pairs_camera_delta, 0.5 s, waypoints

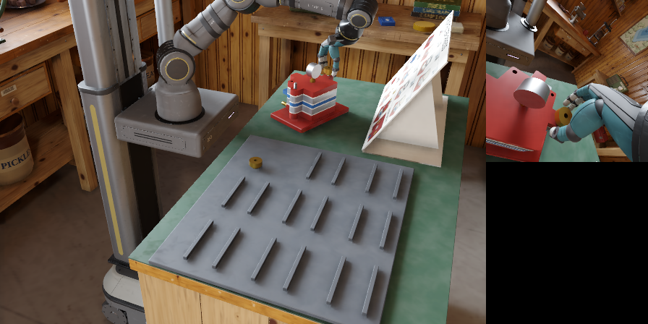R 244 -264 1367, 1 84 55, -39 -50 77, 45, tips 13 11 104, 17 68 105, 3 68 105. Base. Camera 657, -1 -84 -55

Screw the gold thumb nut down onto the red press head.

position x=+0 y=+0 z=+0 rotation rx=+0.0 ry=+0.0 rz=+0.0 grip=-13 thumb thumb_x=+0 thumb_y=+6 thumb_z=+0 index index_x=+0 index_y=-8 index_z=+0 middle middle_x=+0 middle_y=-8 middle_z=+0 | base forward=+0 left=+0 turn_left=+0.0
